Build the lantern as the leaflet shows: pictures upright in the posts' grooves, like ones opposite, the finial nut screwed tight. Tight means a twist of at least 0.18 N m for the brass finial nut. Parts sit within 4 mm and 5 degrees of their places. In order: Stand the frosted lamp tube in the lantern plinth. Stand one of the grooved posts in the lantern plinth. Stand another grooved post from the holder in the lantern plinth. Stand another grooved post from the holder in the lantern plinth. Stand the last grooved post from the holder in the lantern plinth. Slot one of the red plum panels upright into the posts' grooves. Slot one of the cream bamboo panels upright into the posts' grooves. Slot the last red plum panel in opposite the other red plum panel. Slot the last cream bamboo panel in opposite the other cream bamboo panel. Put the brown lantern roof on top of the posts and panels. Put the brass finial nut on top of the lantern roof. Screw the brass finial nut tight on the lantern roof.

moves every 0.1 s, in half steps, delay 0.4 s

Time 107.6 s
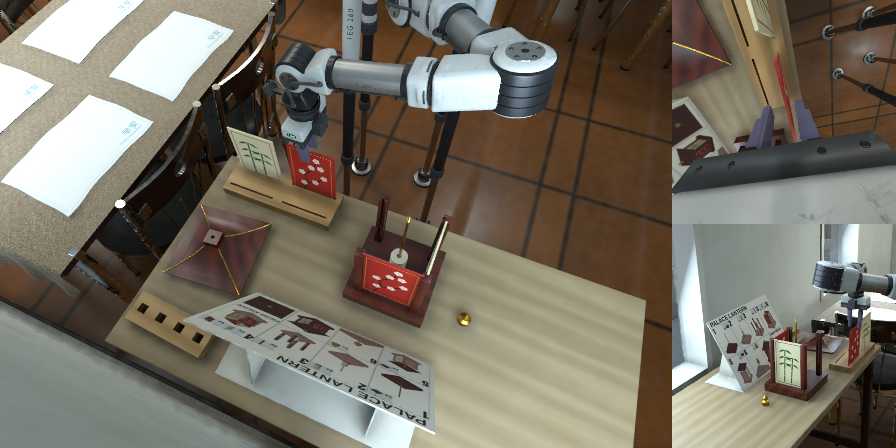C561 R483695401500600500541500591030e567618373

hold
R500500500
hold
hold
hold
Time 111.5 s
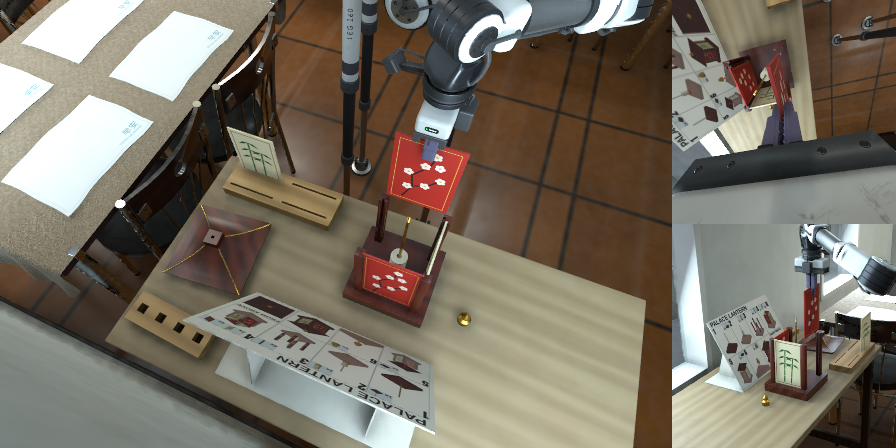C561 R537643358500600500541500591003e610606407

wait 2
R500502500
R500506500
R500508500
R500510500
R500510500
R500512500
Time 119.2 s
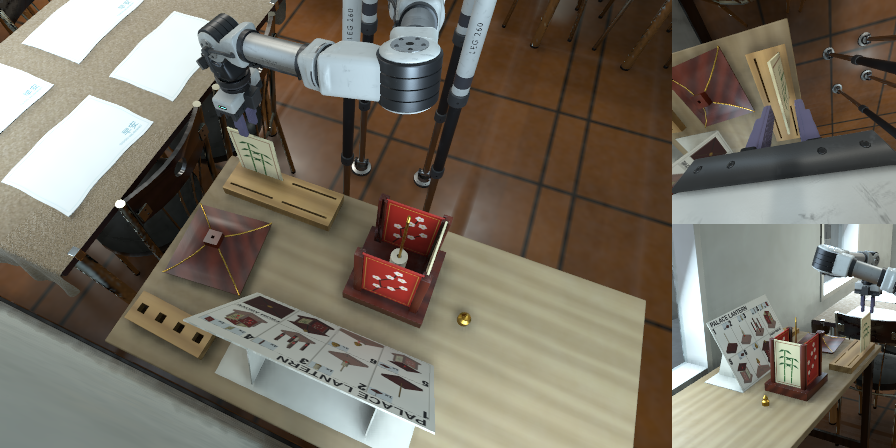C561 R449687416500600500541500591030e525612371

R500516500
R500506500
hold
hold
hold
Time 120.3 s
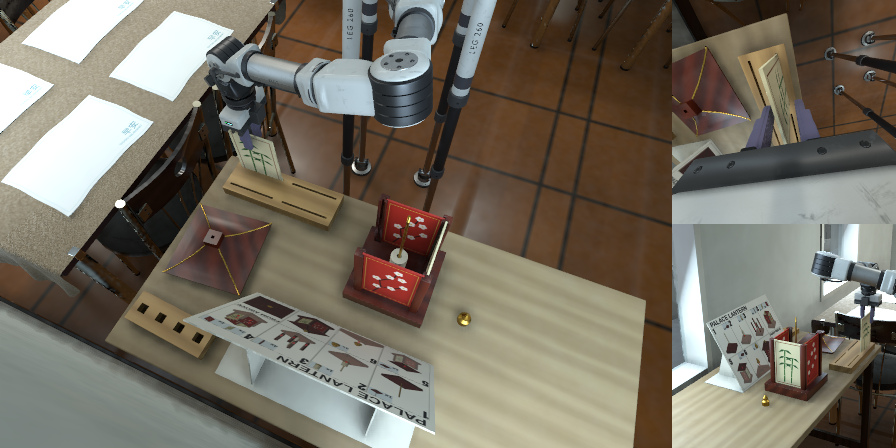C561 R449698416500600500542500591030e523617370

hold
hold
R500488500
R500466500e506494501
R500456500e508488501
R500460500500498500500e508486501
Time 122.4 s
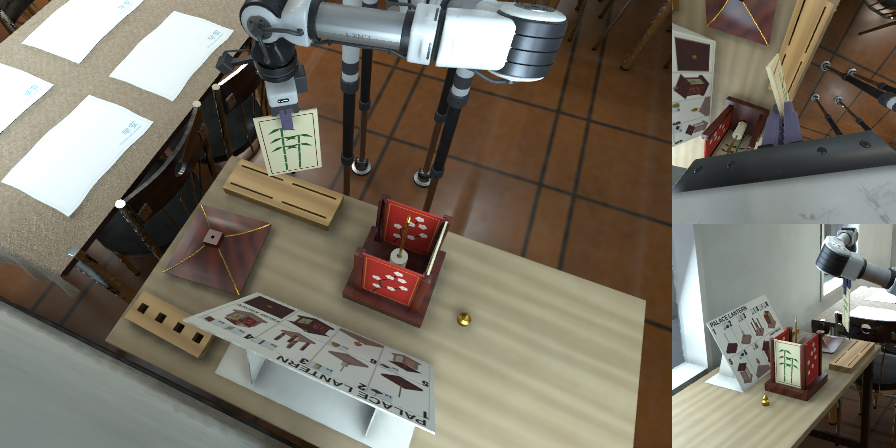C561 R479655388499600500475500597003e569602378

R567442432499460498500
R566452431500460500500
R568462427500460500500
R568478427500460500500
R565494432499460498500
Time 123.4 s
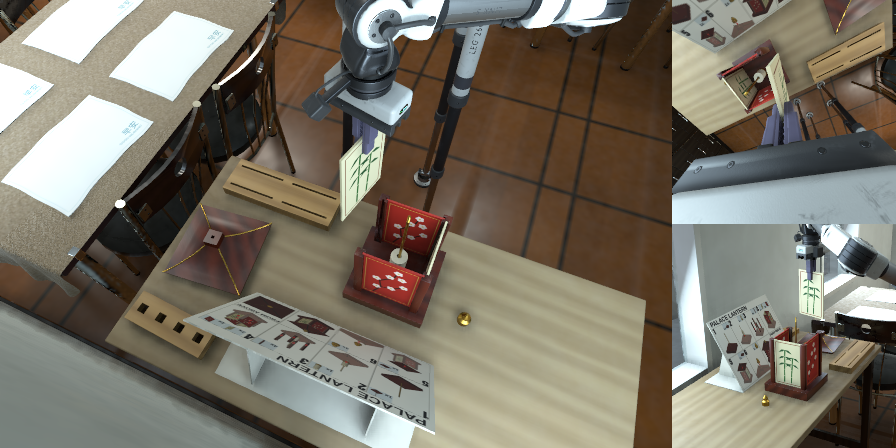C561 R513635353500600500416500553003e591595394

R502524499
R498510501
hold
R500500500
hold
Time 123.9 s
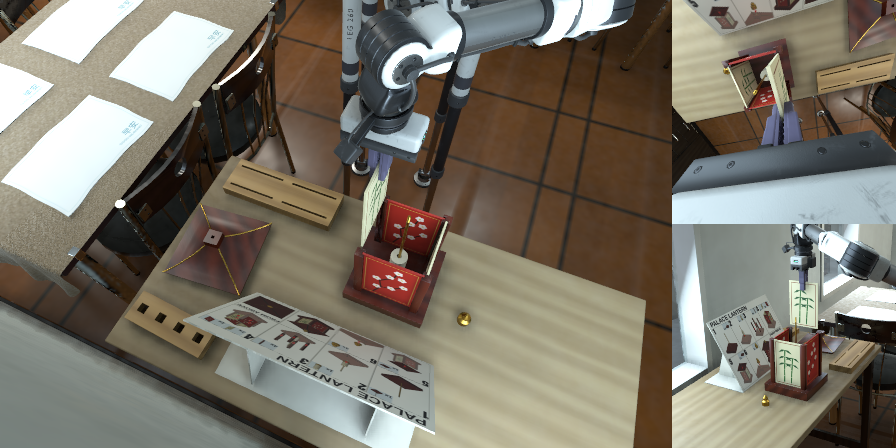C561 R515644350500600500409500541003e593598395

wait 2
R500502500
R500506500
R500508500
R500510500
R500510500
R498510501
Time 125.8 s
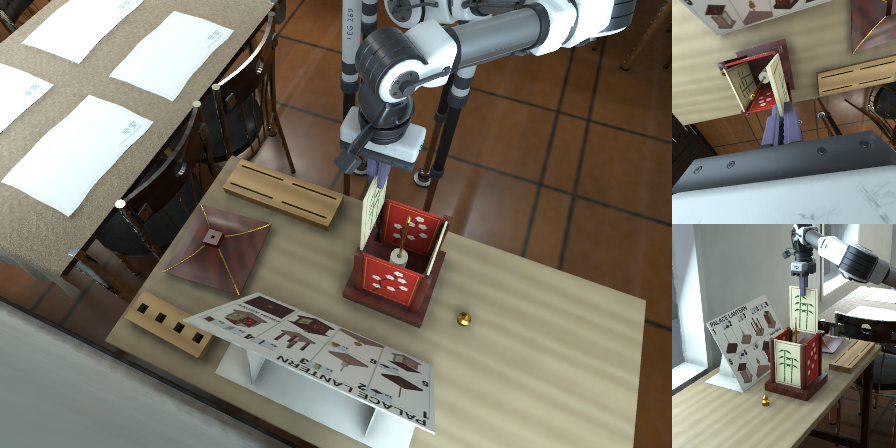C561 R515648350500600500409500541003e594600394

R498592501
R500598503e510548486
R502598503
R501596502
R499592498500500500500
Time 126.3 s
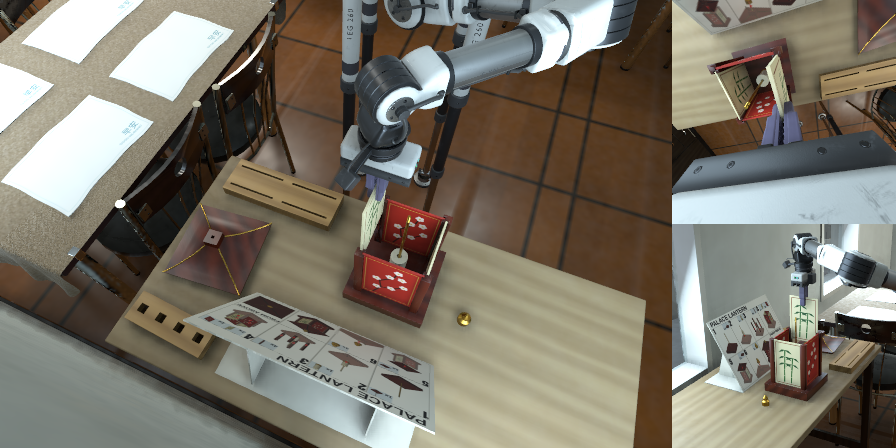C561 R515665350500600500409500541003e595606392

R497572500
R497552500
R500530500
R500520500
R500512500
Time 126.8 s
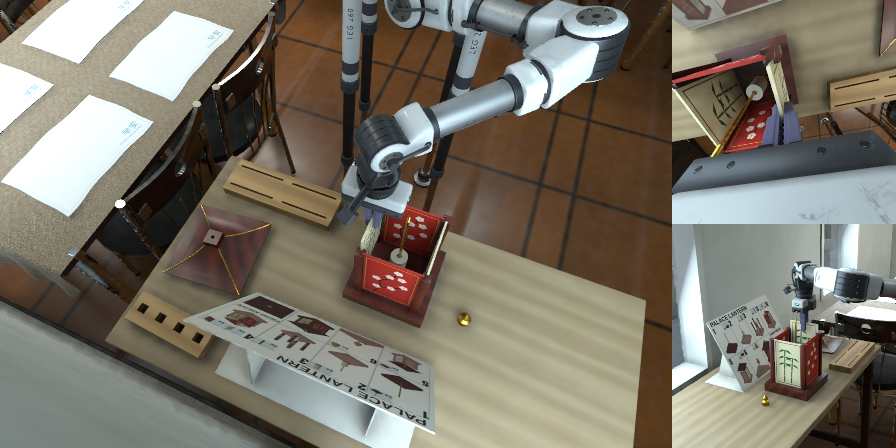C561 R515686350500600500409500541003e596617389

R500508500
hold
hold
R500500500
hold
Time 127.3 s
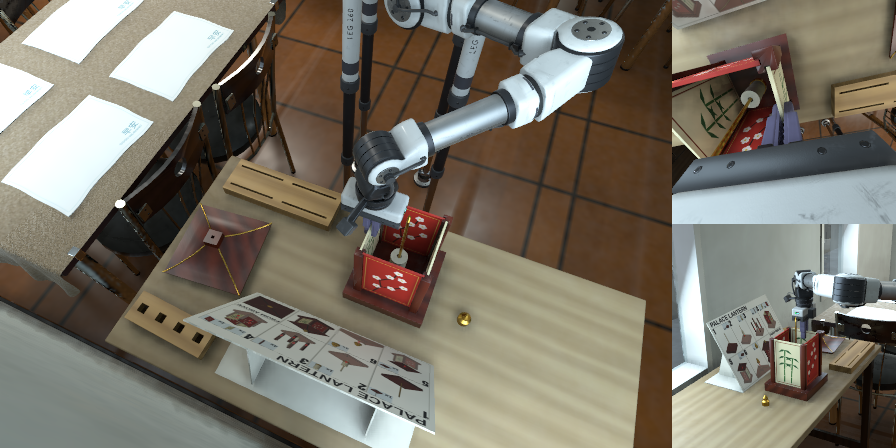C561 R515691350500600500409500541003e596619388

hold
hold
R500500500500500500527
hold
hold
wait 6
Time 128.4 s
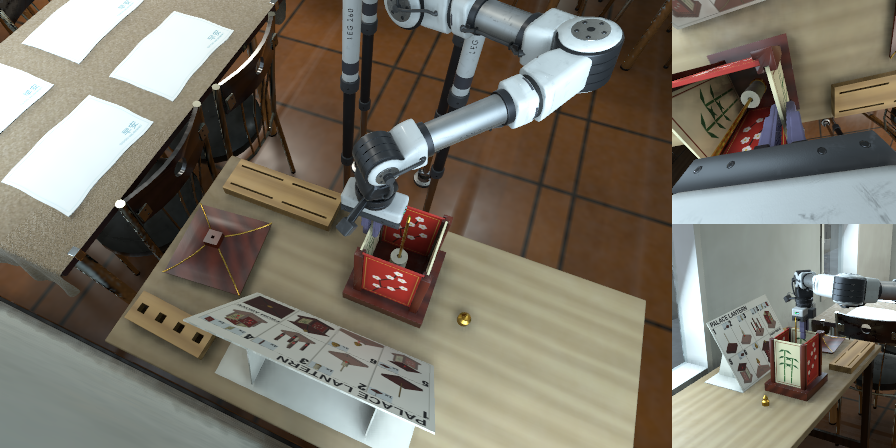C561 R515691350500600500409500541030e596619388

hold
R502478499500500500530
R503456498
R502452499
R494462502
R476468505
R453468509500498500500
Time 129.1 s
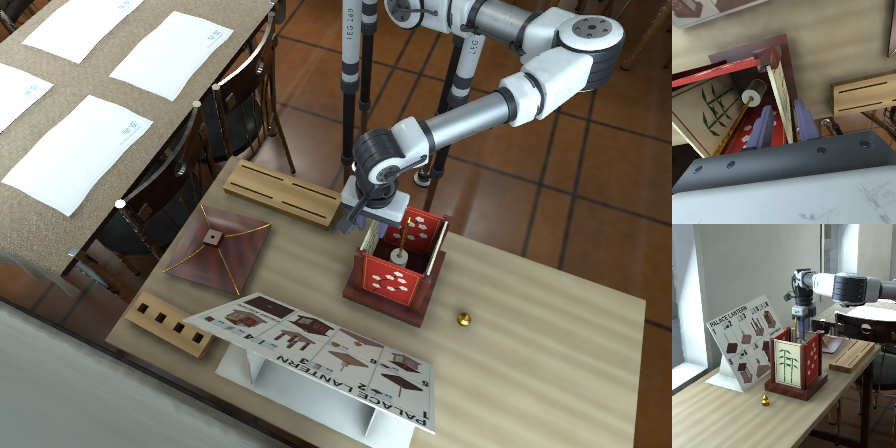C561 R515687350500600500409500541033e596617389

R424468517
R404470524500496500500
R393482525
R390496522
R388514518500498500500
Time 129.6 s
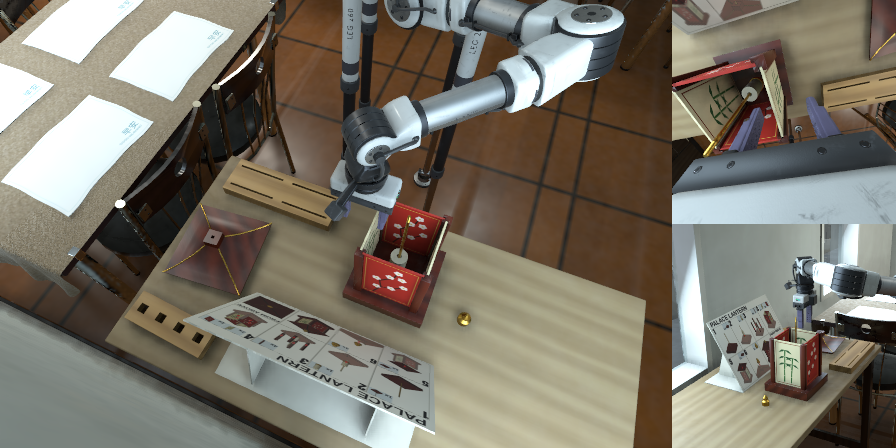C561 R504677353500600500408500540060e590612385

R388530516500496500500
R394544514501496502500
R402550513
R403556512498496501500
R402558513
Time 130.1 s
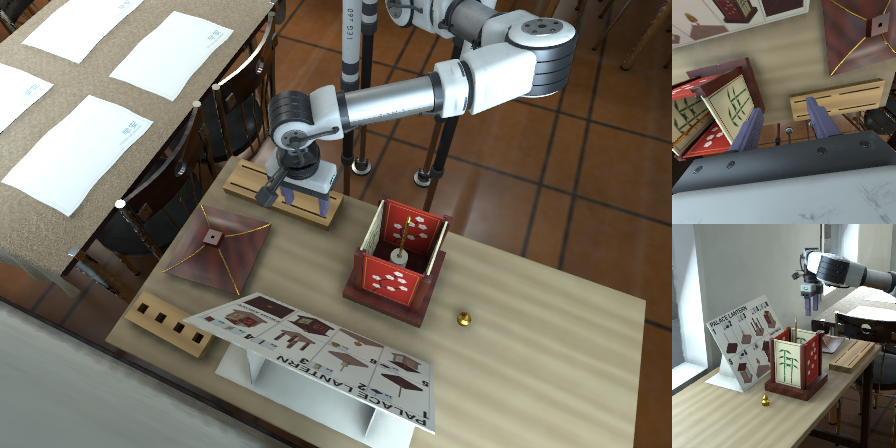C561 R478678357501600500407501537060e566611374

R400558512498498501500
R402556511501498502500
R403558512501496502500
R406560513498496501500
R412564511
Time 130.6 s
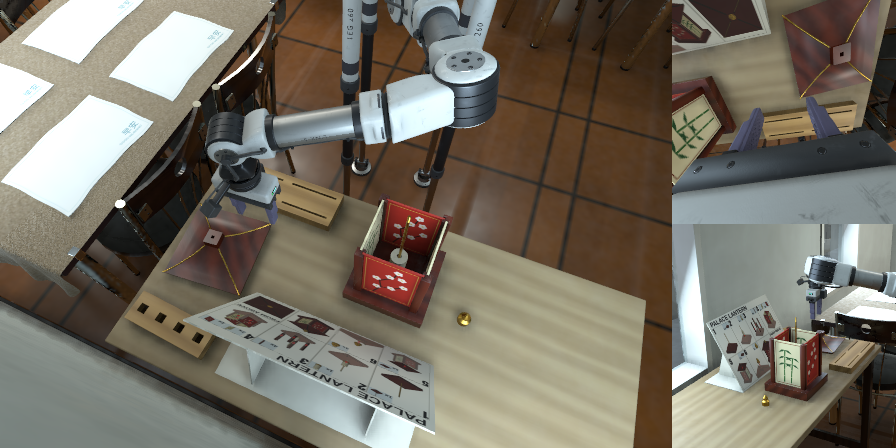C561 R453692361501600500406501535060e541619368

R423566508498498501500
R447558505
R471544504
R488526501
R496514501
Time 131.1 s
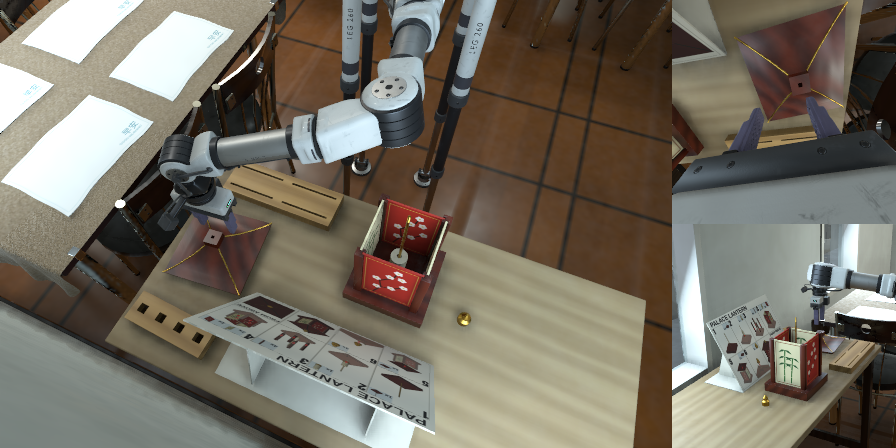C561 R429708364501600500405500532060e517630370

R499506498
hold
R500500500
hold
hold
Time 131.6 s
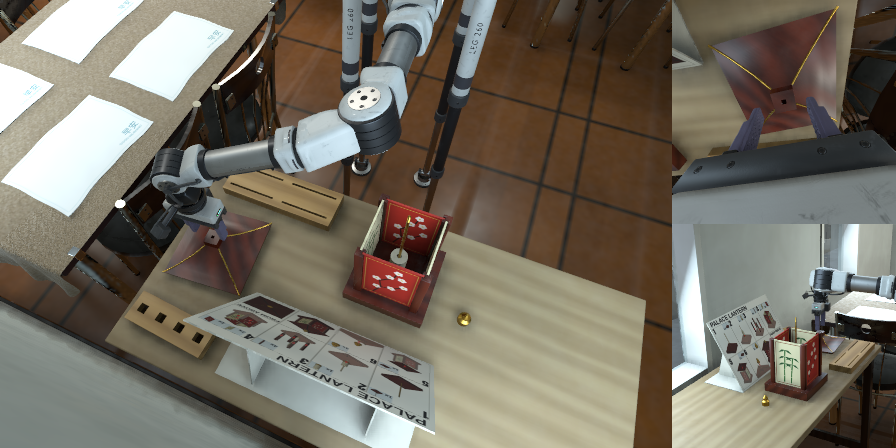C561 R425715364500600500405500532060e513634371

hold
R500520497
R500538497
R499542498
R499532498
R500520500
R500512500
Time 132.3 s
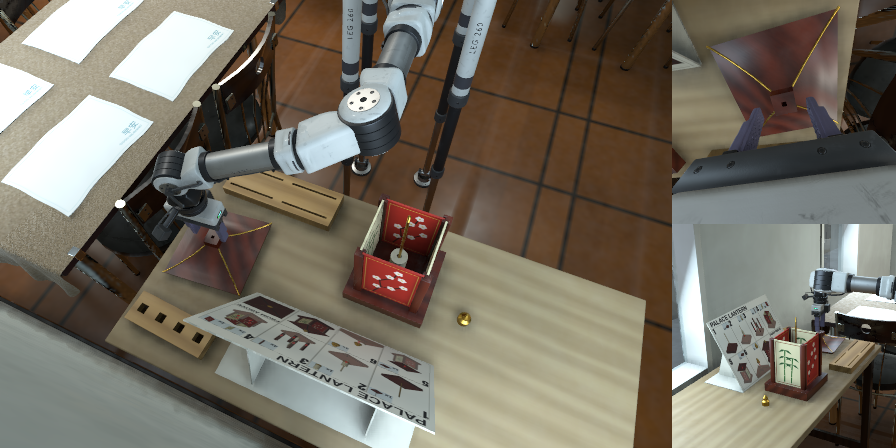C561 R425720364500600500405500532060e512636371

hold
hold
hold
R500500500500500500460
R500500500500500500460
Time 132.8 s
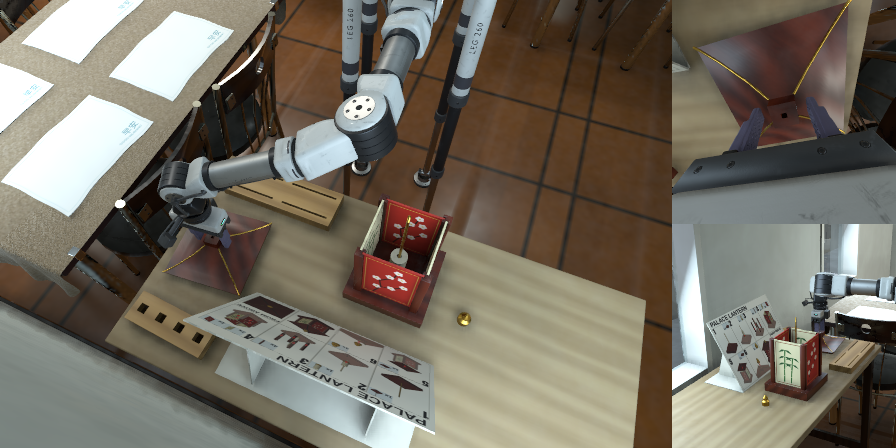C561 R425724364500600500405500532060e511639372

R500500500500500500460
hold
R500500500500500500460
R500500500500500500462
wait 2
R500496500
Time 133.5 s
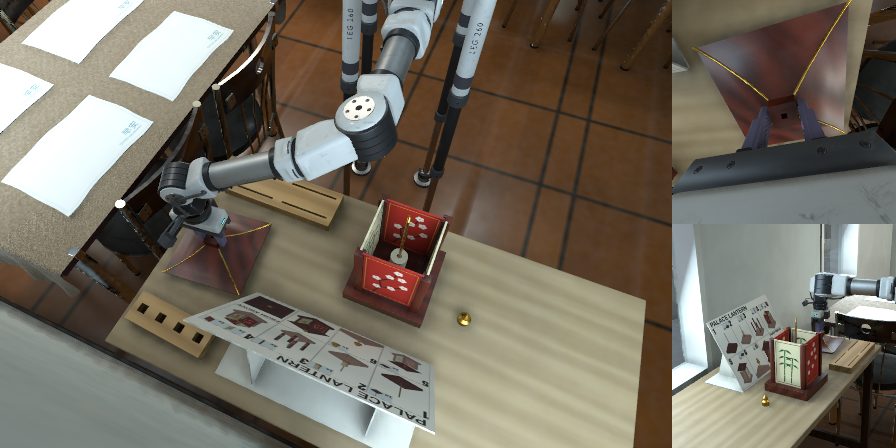C561 R425724364500600500405500532034e511639371

R503476500
R504448499
R515418497
R530402494500502500500
R549400492e562450488
R565408491e571450489
R577418487502502499500e580452492
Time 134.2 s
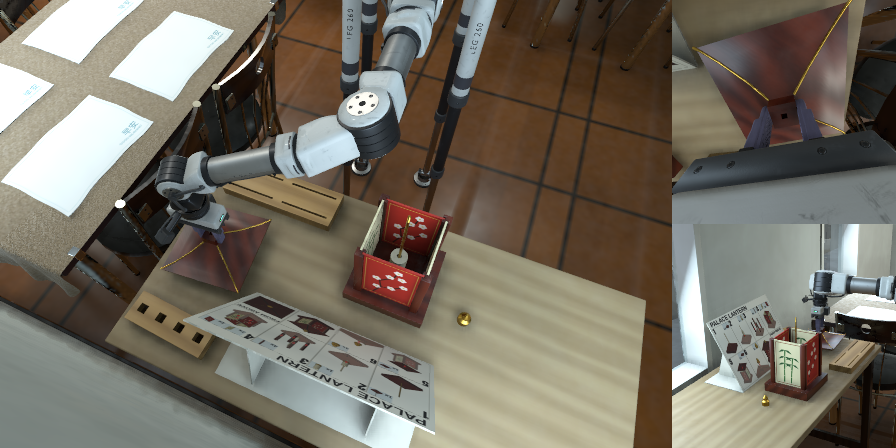C561 R427712363500600500405500532034e514634371

R583422485
R583424483500502500500
R585424481500502500500
R586424483500502500500
R587426485500502500500
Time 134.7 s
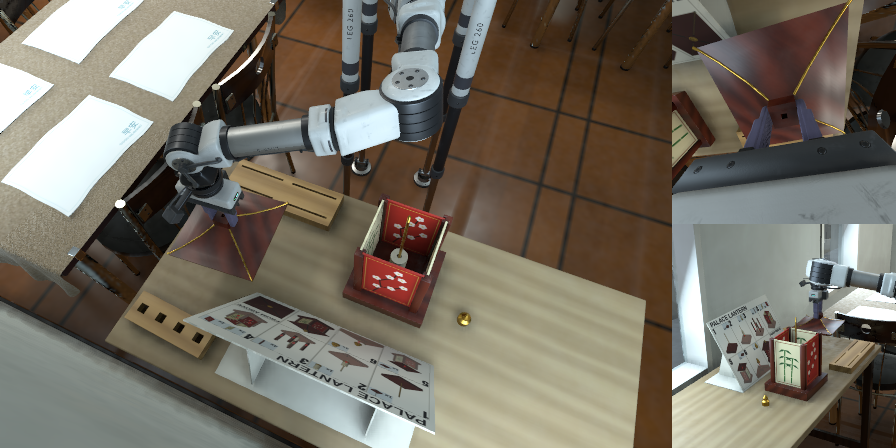C561 R445690361500600500406500534034e532621368

R586426483502502499500
R585426479502502499500
R581426476500502500500
R581426476500502500500
R581428479500504500500
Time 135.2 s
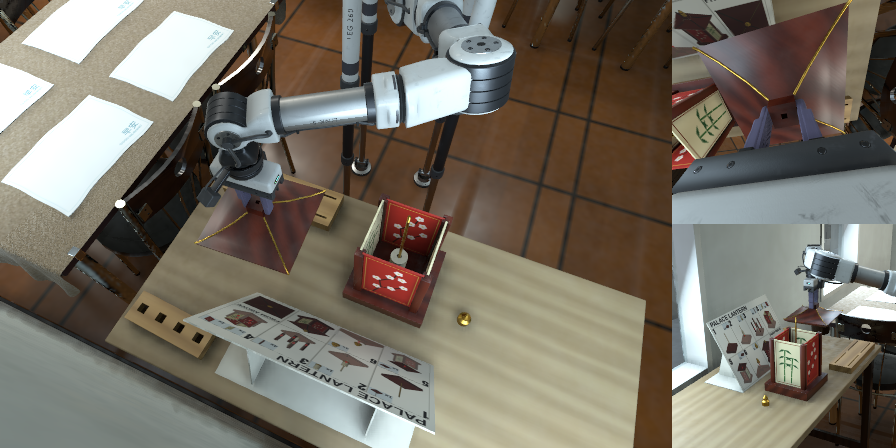C561 R465673357500600500407500536034e554610372

R584430480
R587432480
R589436481502502499500
R595446482
R599460481499502498500
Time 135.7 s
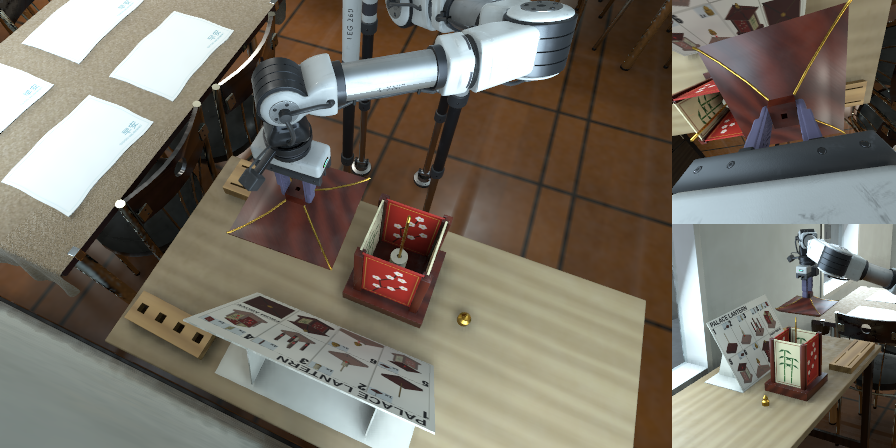C561 R488653351499600500408499538034e572602379

R604478480e565510537
R605496482500502500500e568520537
R600514483
R586526486500502500500
R556528489
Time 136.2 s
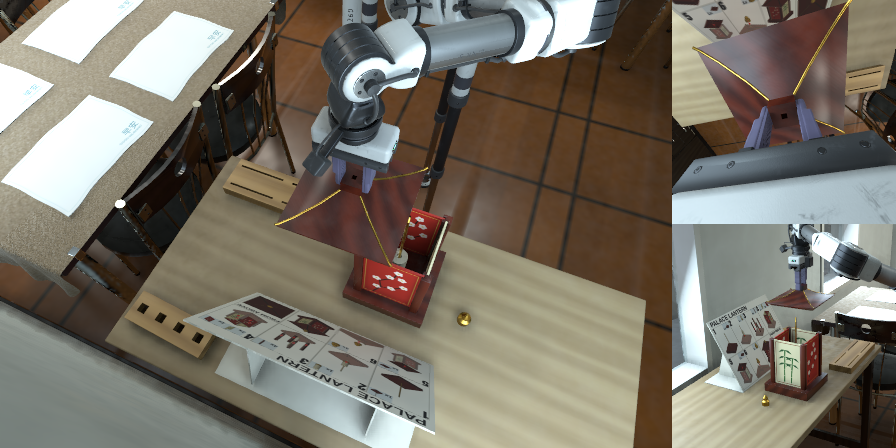C561 R513643346500600500408500540034e589600390

R528524495
R510516497
R504510499
hold
hold
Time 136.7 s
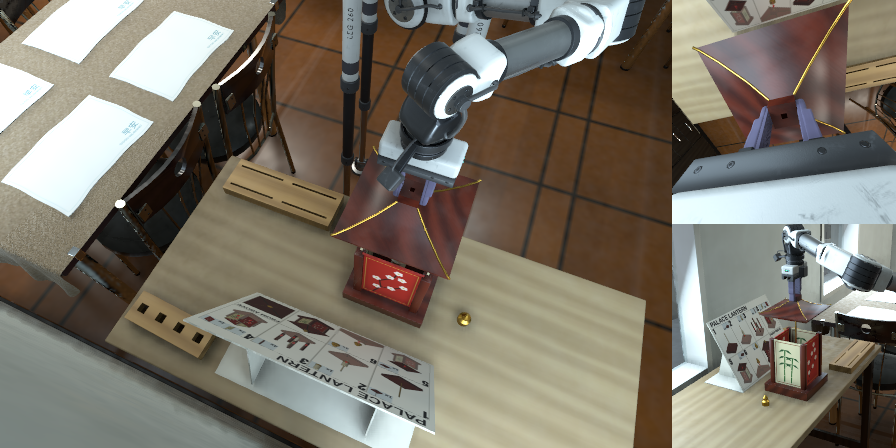C561 R529649343500600500409500541034e600606396

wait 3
R501500502
R502504503
R502508503
R501508502
R500508500
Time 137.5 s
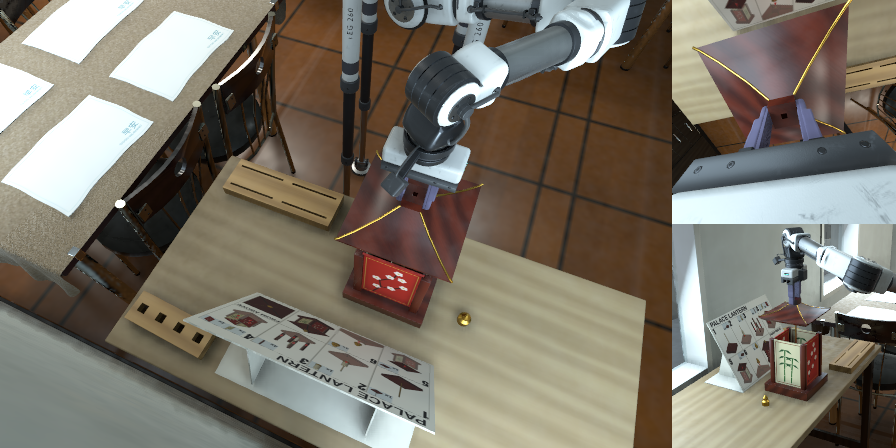C561 R530650343500600500409500541034e601607397

R498508501
R498510501
R500510500
R502508499
R503508500
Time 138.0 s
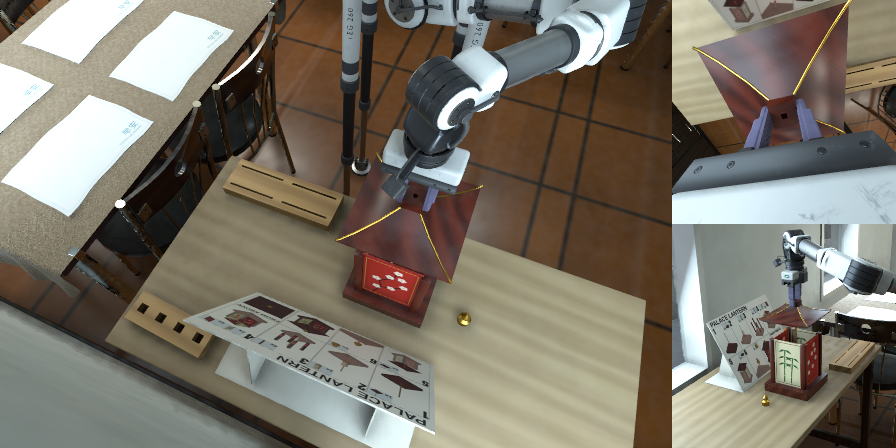C561 R530653343500600500409500541034e602608397

R501506502
hold
hold
hold
R500520500
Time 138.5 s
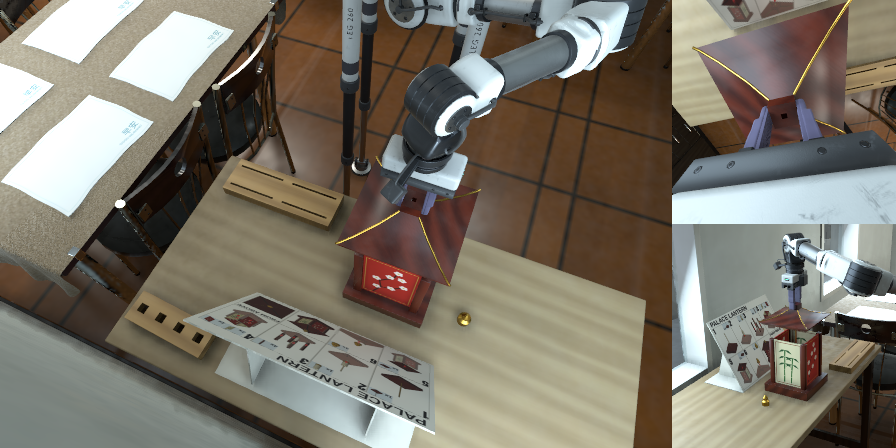C561 R530656343500600500409500541034e602609397

R500540500
R500554500
R500554500
R500544500
R500530500
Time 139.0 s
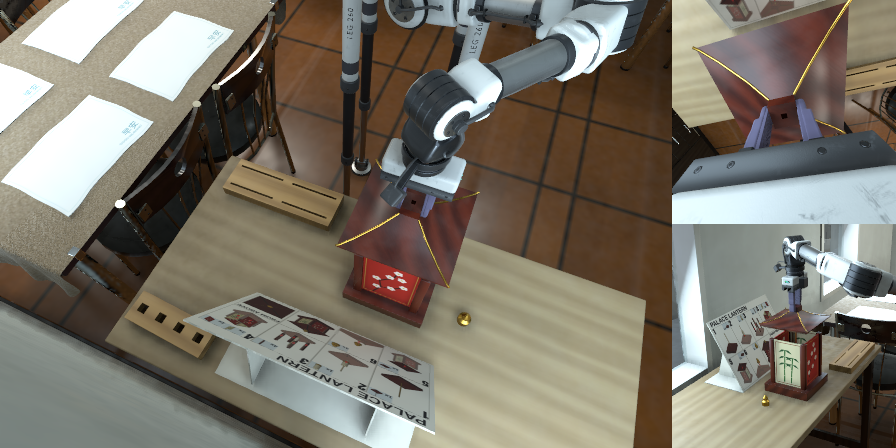C561 R530660343500600500409500541034e603611396

R500516500
R500510500
R500506500
R500504500
hold
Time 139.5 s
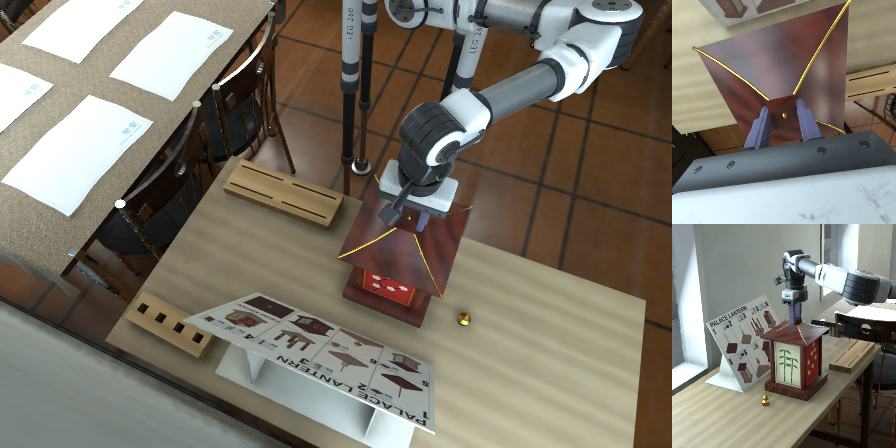C561 R530670343500600500409500541034e604616396

hold
R500500500500500500521
hold
hold
hold
hold
